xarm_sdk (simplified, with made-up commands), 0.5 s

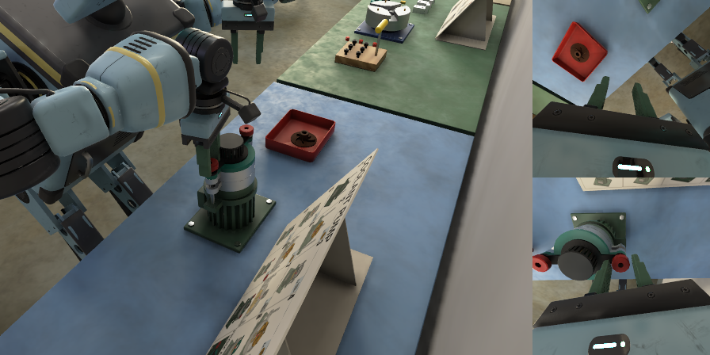R 414 -94 201, 0 0 -100, 23 -97 0, 36. L 316 212 260, -2 0 -100, -84 -54 2, 42. Base. Camera 793 -614 707, -34 68 -65, 88 47 3
right.set_servo_cartesian([414.1, -93.9, 201.0, 179.8, 0.1, 13.2])
right.set_gripper_position(279)
left.set_servo_cartesian([315.7, 212.0, 259.5, 179.1, 0.3, -57.5])
left.set_gripper_position(322)
base.move(0.0, 0.0, 0.0)

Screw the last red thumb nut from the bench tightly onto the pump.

right.set_servo_cartesian([414.2, -93.2, 201.2, 179.8, 0.0, 76.2])
left.set_servo_cartesian([315.7, 211.8, 259.6, 179.1, 0.3, -57.5])
base.move(0.0, -0.1, 0.0)
